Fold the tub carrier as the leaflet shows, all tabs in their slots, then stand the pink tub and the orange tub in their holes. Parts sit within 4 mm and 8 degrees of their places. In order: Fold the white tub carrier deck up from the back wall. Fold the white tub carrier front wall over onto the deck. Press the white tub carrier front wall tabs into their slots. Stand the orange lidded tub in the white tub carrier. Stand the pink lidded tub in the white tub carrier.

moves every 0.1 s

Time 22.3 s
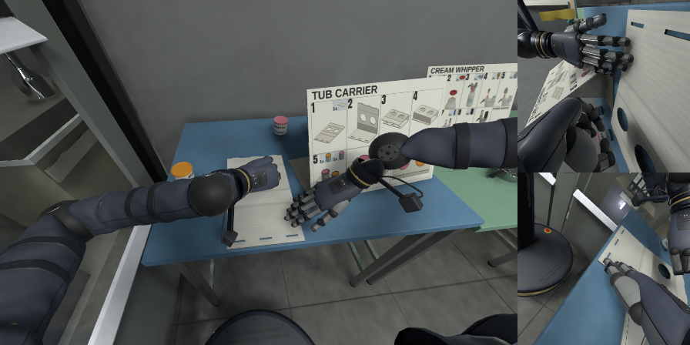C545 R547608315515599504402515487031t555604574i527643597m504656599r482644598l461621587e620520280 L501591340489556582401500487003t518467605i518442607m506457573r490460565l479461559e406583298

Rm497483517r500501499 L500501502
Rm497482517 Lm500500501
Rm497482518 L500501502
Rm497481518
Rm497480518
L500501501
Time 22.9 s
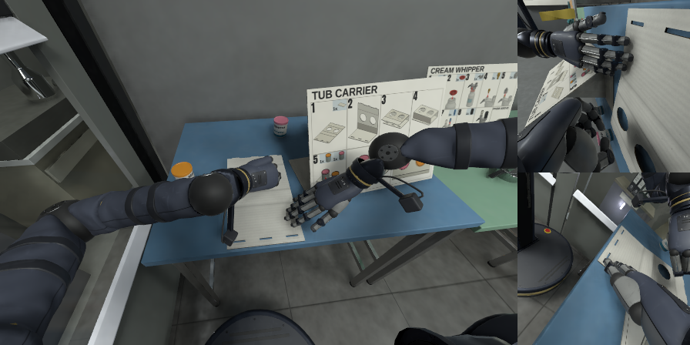C545 R547608315515599504402515486031t555604574i527644597m504655599r482645597l461622587e620520280 L501592340489556582401500487004t518466606i518439608m506457574r490460566l479461560e406583298

Rm497480519l499502497 L499502502498501500500t500502500i500498500
Rm498480519 L499503505493501499500
Rm498479519 L499505508488500499500t500504500i499496500
L499506509485500499500
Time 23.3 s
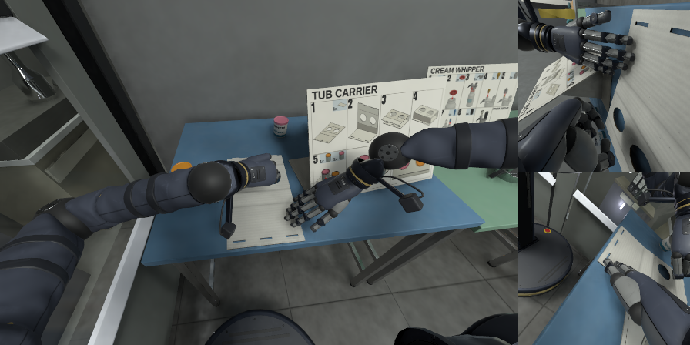C545 R547608315515599504402515486031t555604574i527644597m504655600r482645597l460621587e620520280 L500594342490566574401500487008t518469606i518436608m506457574r490460566l479461560e405582298

Rm498478519 L499507509484501498500t499505500i499496500
Rm498478519 L499507509483501497500
Rm498478520 L499507510483500498500t499505500i499496500
R504507501499501493500m498478520 L499507510483500498500
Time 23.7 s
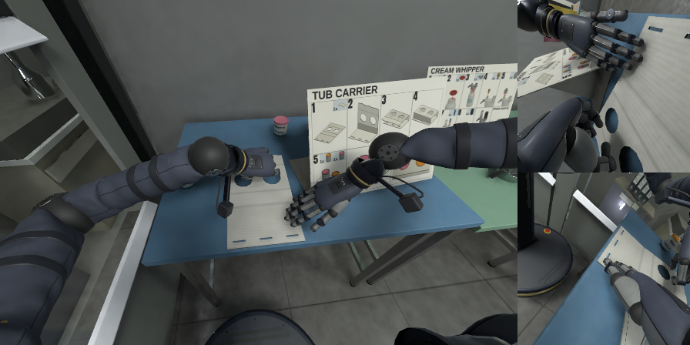C545 R547608315514599504402515486030t555604574i527644597m504655600r482645597l460621587e620520280 L500597345493583556401500488016t517475606i517432608m506457574r490460566l479461560e405579299

Rm498477520 L499507510483501498500t500505500i500495500
L499507510483501498500i500497500
L499508511483501498500t499505500i499495500
L499509511484500498500
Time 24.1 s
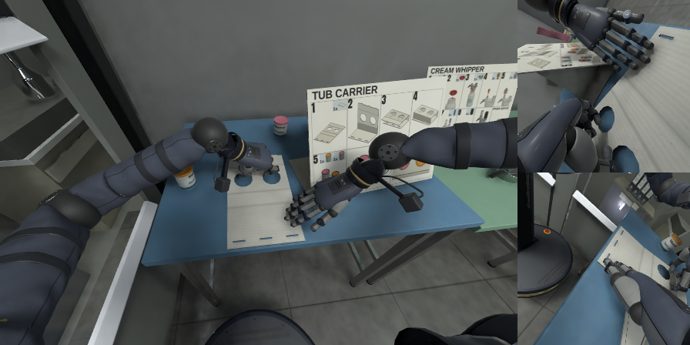C545 R546608315514599503402515487030t555604574i527644597m504654601r482645597l460621587e620520280 L500600347496593536401500489022t517479606i517427608m506457574r490460566l479461560e408578301

Rm498476520 L499511509486500498500
L500515506491500499500t500501500
L500517504495500500500
Rm499476520 L500515503497500500500e500503499
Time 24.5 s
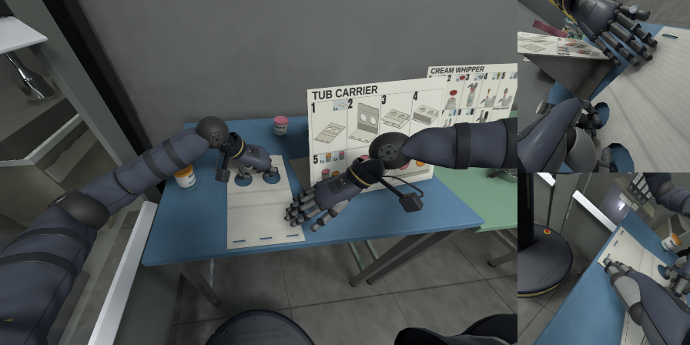C545 R546608315514599503402514487030t555604574i527644597m504654601r482645597l460622587e620520280 L499607349498598521401500490026t516481606i516425608m506457574r490460566l479461560e410580302

L500510502
hold
hold
hold
Rm498475520 Lt501492500i501509500
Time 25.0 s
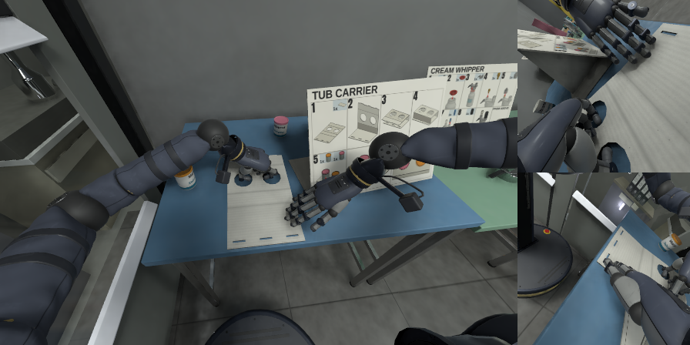C545 R546608315514599503402514487030t555604574i527644597m504654601r482645597l460622587e620520280 L499608349498598521401500489026t516481606i516425608m506457574r490460566l479461560e410580301

Lt501488500i501512500
Li502512500
Lt500498500i500502499
Rm499475520 Lt500502498i501505496m500500499r500500499l500499499
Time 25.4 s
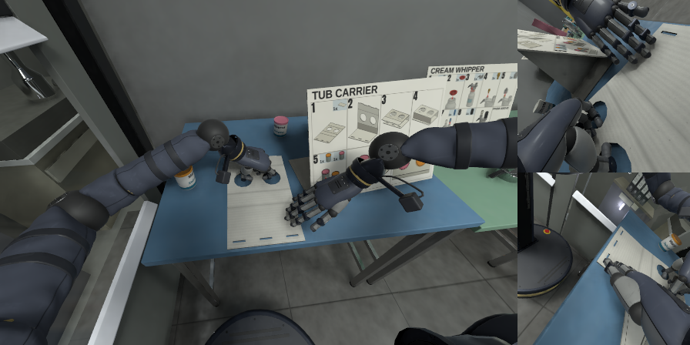C545 R546608315514599503402514487030t555604574i527644597m504654602r482645597l460622587e620520280 L499608349498598521401500489016t517475607i517431610m506457574r490460566l479461560e410580301

Lt500498497i502510494m500500497r500500497l501500497
Lt500494497i502512494l501500497
Li502510496m500500497r500500497l501500497
Lt501491498i502513496m500500497r500500497l501500497
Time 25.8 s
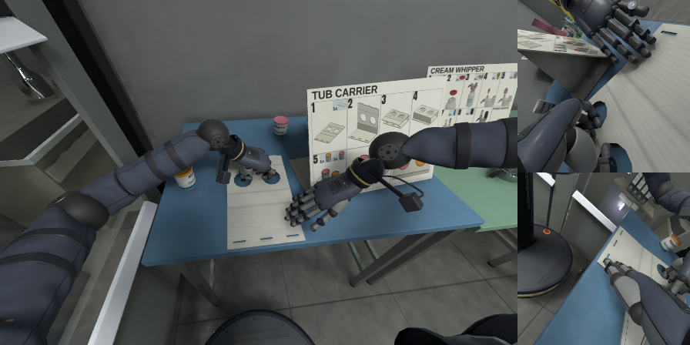C545 R546607315514599503402514487030t555604574i527644597m504653602r482645597l460622587e620520280 L499608349497598521401500489015t517475606i517433607m506457571r490460563l479461557e410580301

Li502511496m500500497r500500497
Lt500495499i501508498m500500497r500500497l500500498
Lt500499499i501505498m500500497r500499498
hold
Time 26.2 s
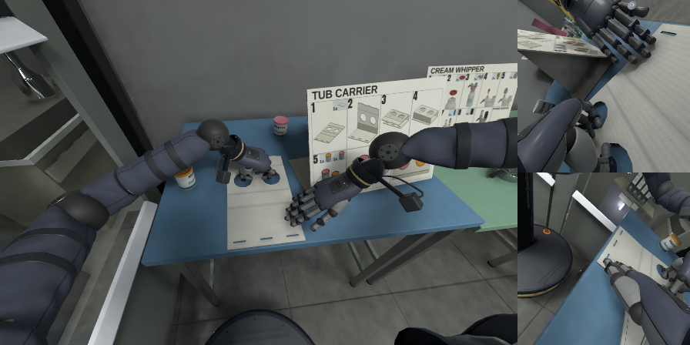C545 R546607315514599503402514487030t555604574i527644597m504653602r482645597l460622587e620520280 L499608349497598521401500489015t517475607i517433608m506456568r490460560l479461554e410580301

L500499500503500500500t500498499m500500501r500499501l500499500
L500496498507499501500
Rl500501498 L500493496512499501500
R505508501 L501490495516500502500m500500501l500500501
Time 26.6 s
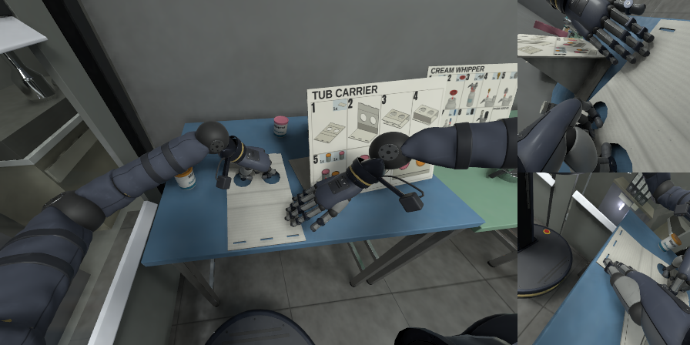C545 R546607315514599503402514487030t555604574i527644597m505653602r482645597l460622587e620520280 L499606349496595531401500488015t517475607i517433608m506456568r490459560l479460554e408579300

Rm498476520l500502497 L501489494518500502500
Rl500502497 L502488493518500502500
L502488491518500502500
L503488489518500502500
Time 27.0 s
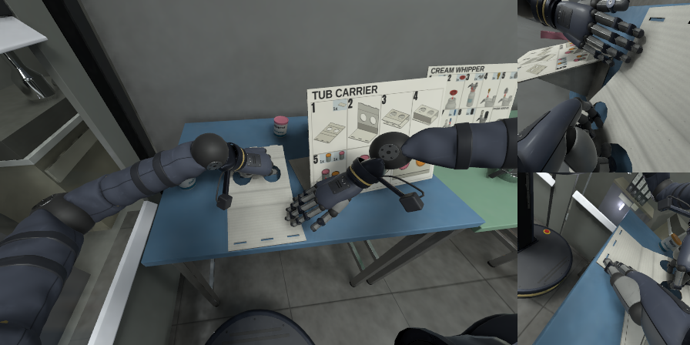C545 R546608315514599503402514487030t555604574i527644597m505654602r482645597l461621587e621521280 L499600347493583555401500488015t516475607i517433608m506456569r490459561l478460555e405579299

Rl499502497 L503488487518501502500
Rm497476520 L503488485518501502500
L503489484518500503500
L504490484517500502500
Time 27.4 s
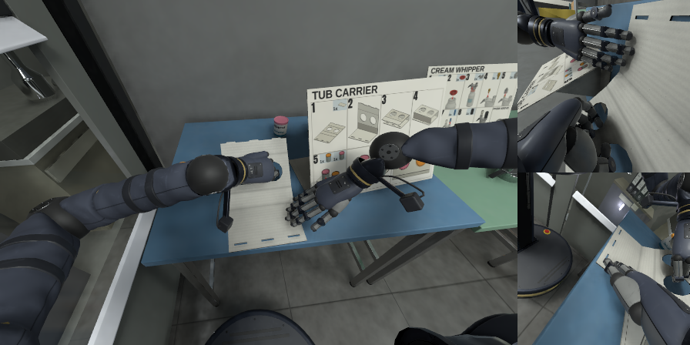C545 R546608315514599503402514486030t555604574i527644597m505653602r482645597l460621588e621521280 L499594343490565575401500488015t516475607i517432609m506456569r490459561l478460555e404581297

Rm496476520 L504493487513501501500
L503498492506501501500
L502501497
hold
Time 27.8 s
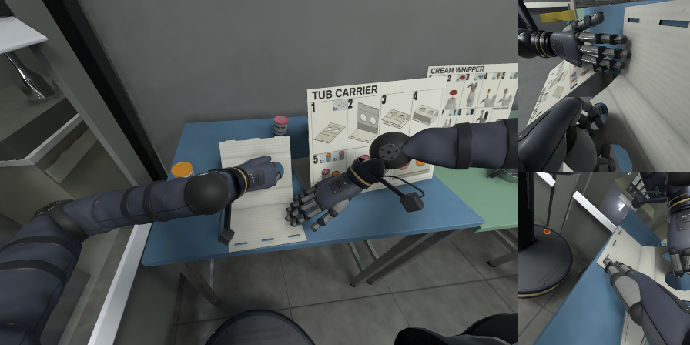C545 R546608315514599503402514486030t555604574i527644597m505653602r482645597l460621588e621521280 L500591340490555583401500488015t515475607i517433609m506456569r490459561l478460555e404582297

hold
hold
Lt503500500i500503499m500500501r500500501
Lt502509509i500492504m499498510r499501502l501500502
Rm496476519 Lt502527515i497464507m498478537r498494530l502502517
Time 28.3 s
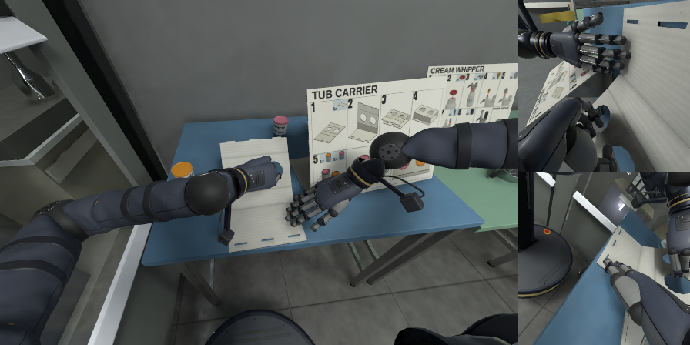C545 R546607315514599503402514486030t555604574i527644597m505653602r482645597l460621588e621521280 L500591340490556582401500488023t517480612i517428611m506456576r490460563l479460557e404582297

Lt499545508i502450503m498437543r495461552l498485542
Lt497549492i504451493m499423527r495418541l493443544
Lt497535486i503473491r499416512l490418513
Lt497517488i503487494l491433487
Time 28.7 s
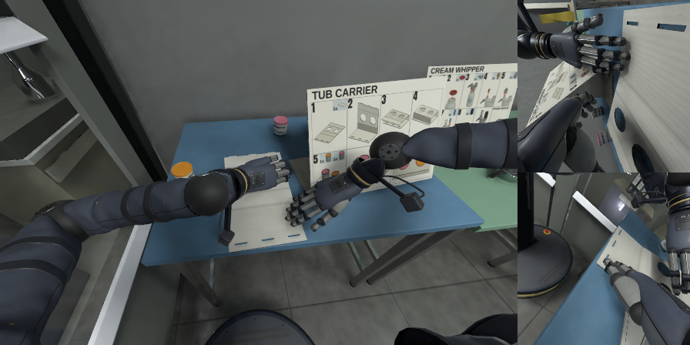C545 R546607315514599503402514486029t555604574i527644597m504653603r482645597l460621588e621521280 L500591340490556582401500488096t515533610i519373608m504380612r486378610l471394600e404583297

Rm496477519 Lt500507494m500487495l498470483
Lt501502497i502498499r501496497l500491492
Rm496478518 L500499502499498499500t501498501i501500500m500496499r500502501
L500496504496494498500t500493505i500503502m500502502r500502502
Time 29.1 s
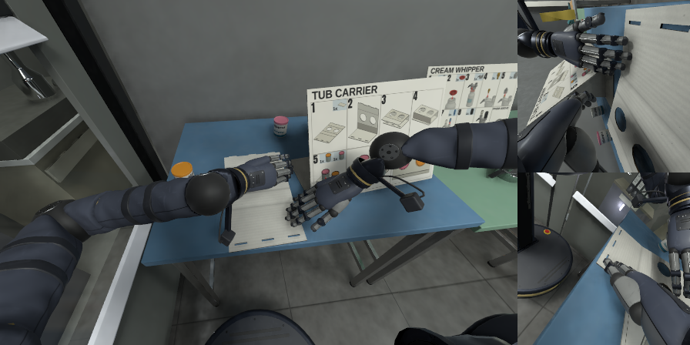C545 R546607315514599503402514486030t555604574i527644597m504653602r482645597l460621587e621521280 L500591340489557582401501486096t515535607i521371607m504371609r488371606l470378587e404583297

L499493506493490497500t500496504i500505504m500505504r500505504l502503503
L498490508491487496500t500497503m500505504r500504504
L498488509491485496500t500492506i500510508m500504504r500505504l501505505
L498487510491485495500i500504504m500504504r500505504l500503503
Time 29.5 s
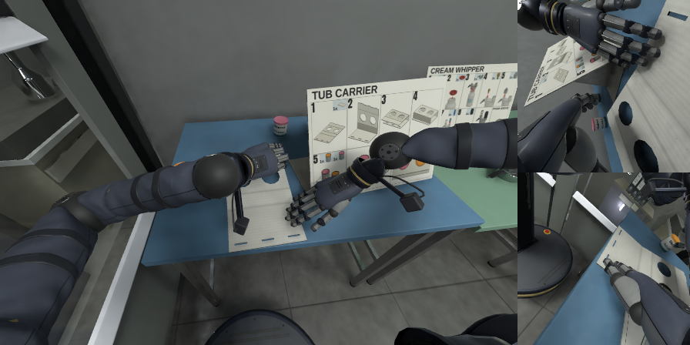C545 R546607315514599503402514486030t555604574i527644597m504653602r482645597l460621587e621521280 L499586342478567570406503467096t515528614i521379614m504377614r488376611l472384593e411581301

Rm497478518 L498488510490485495500t500491506i500510508m500511508r500511508l500506505
L498489510490485496500t500494504i500505504m500505504r500505504
L498489510490485496500t500495503i500510506m500511507r500510507l500505504
L498489510490485495500t500496502i500508504m500505503r500505503l500505504
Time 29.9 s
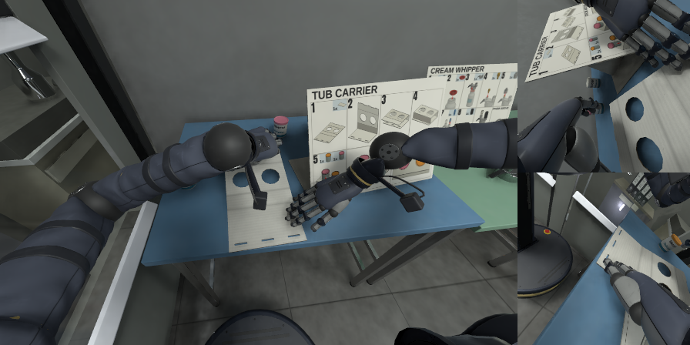C545 R546608315514599503402514486030t555604574i527644597m504653602r482645597l460622587e621521280 L497582346469579553416503446096t515519619i521388621m504387622r488386618l472390598e419577306

L497491511490484495500t500495503i500507504m500511505r500511505e514488508
L497493512490484496500t500493504i500505503m500506503r500506503l500506504e509481508
Rm497479518 L497494512491485496500i500505502m500505502r500507502l500506504e503475507
L497496513491485495500t500493503i500506502m500504500r500506500e501472506
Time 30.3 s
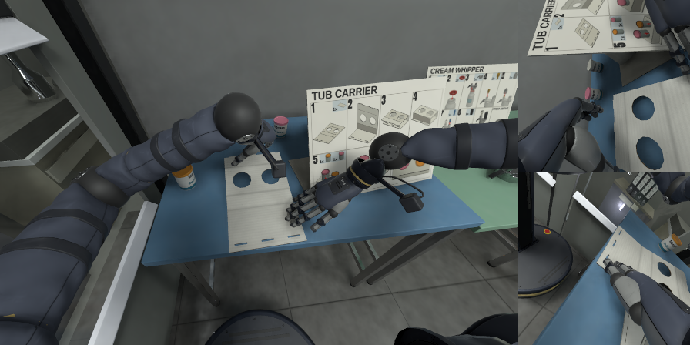C545 R546608315514599503402514486030t555604574i527644597m504653602r482645597l460622587e620521280 L496579349464587533431499428096t515512623i521395624m504395625r488396622l472397603e423570309

L496498514490485495500t500490502i500510501m500505500l500504502e500471505
L496499515490485495500t500491501i500507501m500505500r500505500l500503502e501471504
Rl500502497 L496500516490485495500t500495500i500505500m500505500r500505500l501507503e499475502
L496502517490485495500i500504500m500505500r500506500l501503502e503480502
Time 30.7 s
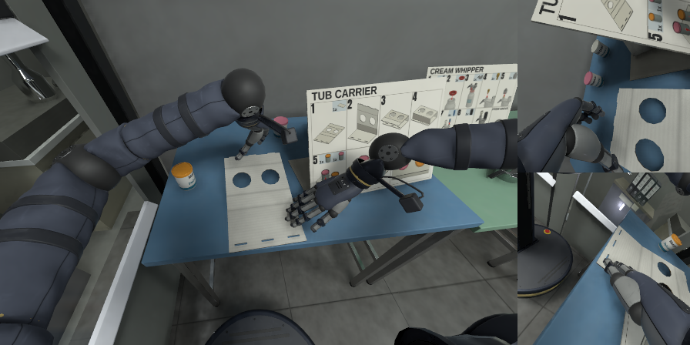C545 R547608315514599503402514486030t555604574i527644597m504653602r482645597l460622587e620521280 L494579354466593511449492414086t515504624i521404626m504401625r488403621l472403606e423558311

L495505518491485495500t500493500i500504500m500505500r500505500l500505502e505488502
Re486487509 L495507518491485495500i500504500m500505500r500505500l500501501e506495502
L495508518490485495500t500493499i500504500m500506500r500505500l500505502e508496502
L494508518490485495500t500497500i500504500m500505500r500505500l500504501
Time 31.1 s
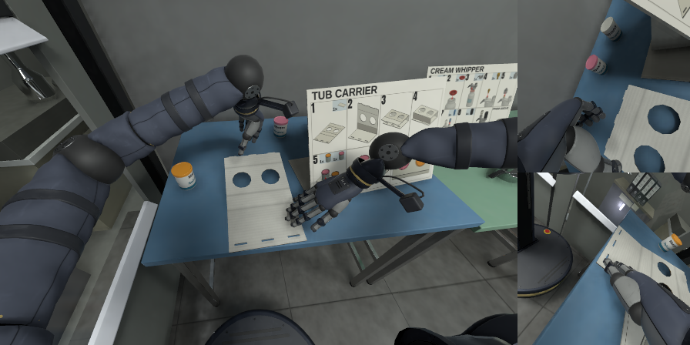C545 R546608315514599503402514486030t555604574i527644597m504653602r482645597l461622587e620520280 L492581360472596492466483407074t515496624i521409626m504407625r488408621l472407608e426554311

L494508518490485495500t500496500i500504500m500505500r500505500l500503501
L495509518491486495500t500496500i500504500m499505500r500505500l500505501
L497511517491486495500i500504500m499505500r499505500l500506500
L498513516491485495500t500496500i500504500m500505500r499505500
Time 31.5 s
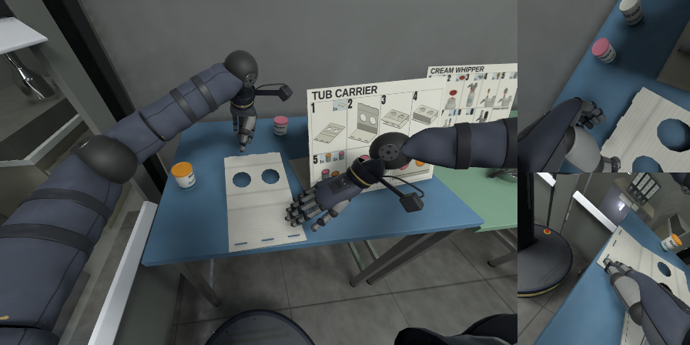C545 R547608315514599503402514486030t555604574i527644597m504653602r482645597l461622587e620520280 L490585367485594471488469406062t515491625i521415626m504414625r487415621l473416609e432555312

L501516514490485495500t500496500i500504500m500505500r500505500l500503500
L505520511490485495500t500496500i500505500m500505500r500503500
L509523507491485495500t500496500i500502500m500501500
L511526503491485495500t501485498i500508499m500504499
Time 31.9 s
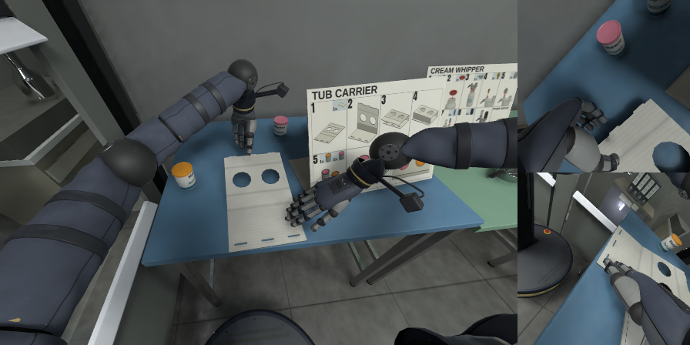C545 R547608315514599503402514486030t555604574i527644597m504653602r482645597l461622587e620520280 L493594370501590455506455411053t515486625i521419625m504419625r487419621l473417609e439558313

L511522494492488496500t500497500i500502500m500501500
L509514480496493498500t500503500i500499500e491511499
L506495476e481497499
L504474482e486474501
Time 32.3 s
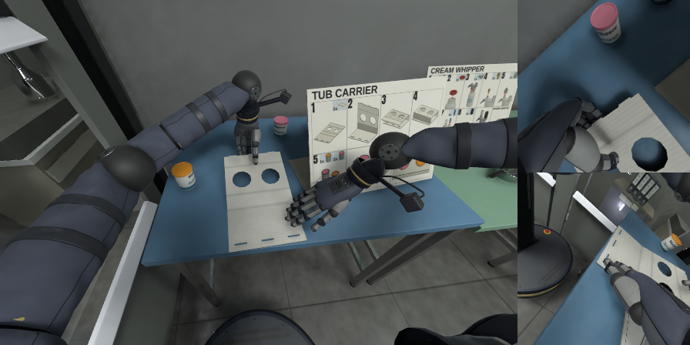C545 R547608315514599503402514486030t555604574i527644597m504653602r482645597l461622587e620520280 L497595362507587451513451414051t515486624i521420625m504420625r487419621l473417609e438560313

Re487488510 L504459485e489458500
L504456481502500500500e487456498
L504458474503500500500e486459496
L505460467e486458492
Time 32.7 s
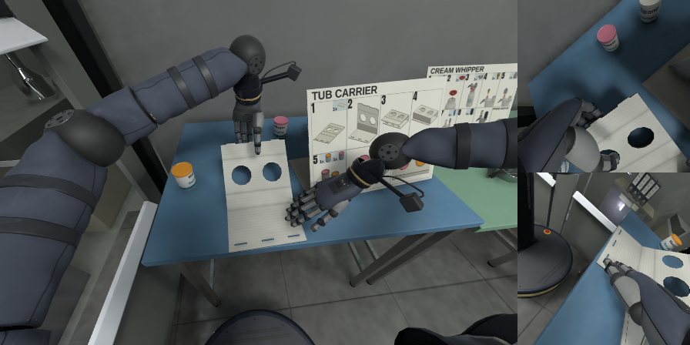C545 R547608315514599503402514486030t555604574i527644597m504653602r482645597l461622587e620520280 L499577352507589454513454412052t515486624i521420625m504420625r487419621l473417609e432543312

L507463461e488460490
L507469456l500501499e490462489
L507476453497500500500e491471490
L508485451495501500500i500501500e493475490
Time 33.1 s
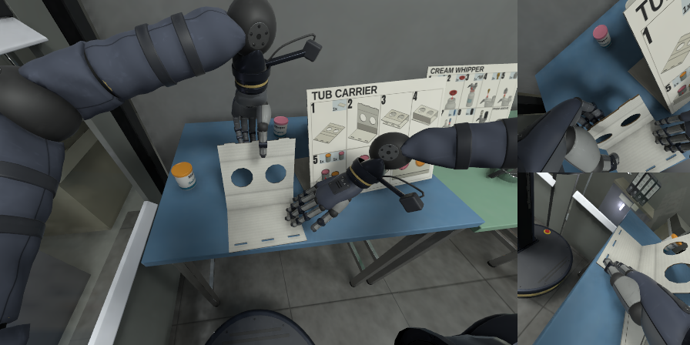C545 R547608315514599503402514486030t555604574i527644597m504653602r482645597l461622587e620520280 L501565335507588454513453413053t515487624i521419625m504419625r487419621l473418609e427527307

L508495451492501499500l500499500e495484493
L508503452490500499500i501501500e496495497
L508510458491500499500l500500501
Rm498478519 L506515466494500499500m500501500
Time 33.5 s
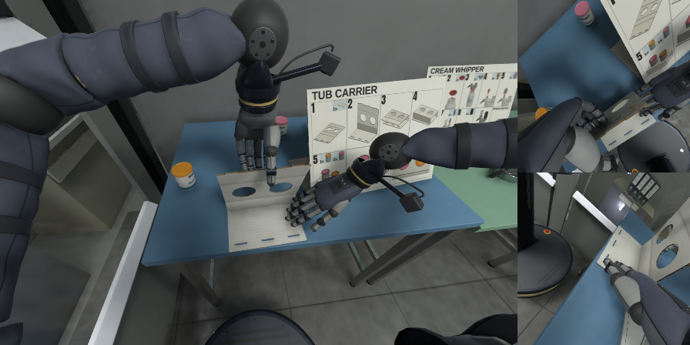C545 R547608315514599503402514486030t555604574i527644597m504653602r482645597l461622587e620520280 L505566312508582443512443419052t515487624i521420625m504420625r487419621l473417609e425523306

L505519473
Rl498501498 L504522477
L503525481502500500500
Rl496501497 L503527486506500501500i499500500m500494501
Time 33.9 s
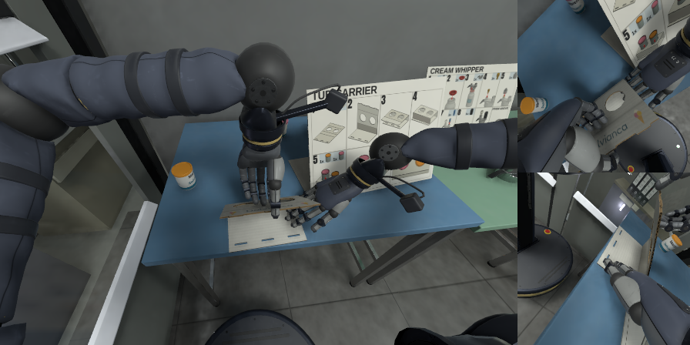C545 R547608315514599503402514486030t555604574i527644597m503653602r482645597l463621588e620520280 L506575301509583445512444418051t515487624i522420625m504423625r487419621l473417609e424526307

Rl495502496 L502527490510500502500m500495501
Rm500478518l495502496 L502526494512500502500m500496501
Rl494502495 L500523501514500502500i500499500m500499501
Rm501478518l495502495 L499518507515500502500
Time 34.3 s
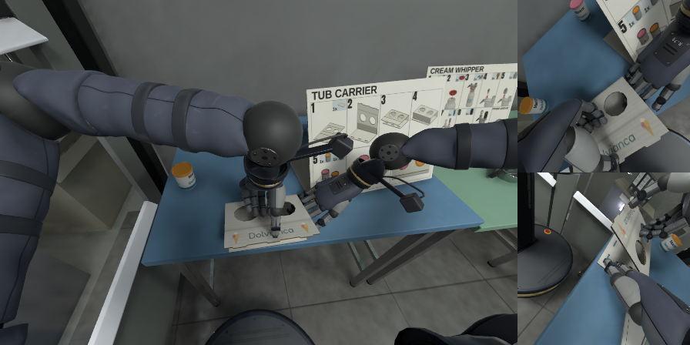C545 R547608315514599503402514486030t555604574i527644597m503654602r483644599l461622587e620520280 L506585300506591459514459410051t515487624i521422625m504420625r487419621l473418609e427526307

Rl496501495 L498513509514500502500e507490498
Rl496501495 L499509507512500502500i500498500
Rm500478519r500502497l497501495 L499507505510500502500
Rl497501496 L499507505510500502500i500497501m500496501
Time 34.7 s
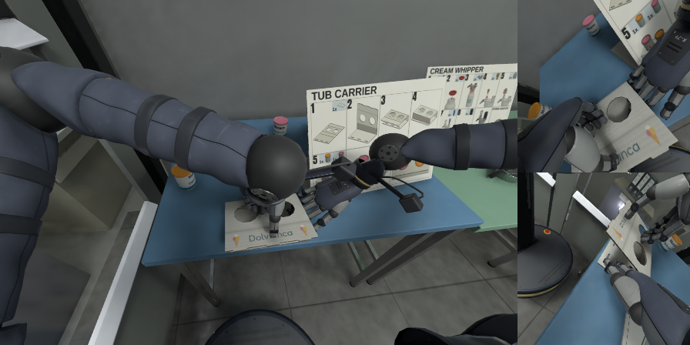C545 R547608315514599503402514487030t555604574i527644597m504655600r482643599l459622583e620520280 L506589303503598480514479403051t515487624i521420625m504422625r487419621l473418609e430522306

Rm501477520r500502497 L499506504510500502500
Rm500476521l498502498 L500505503510500502500m500495500
L500504502510500501500t500498500i500501499m500497500
Rm499475522r501502497 L500503501510500501500i500499499m500500499
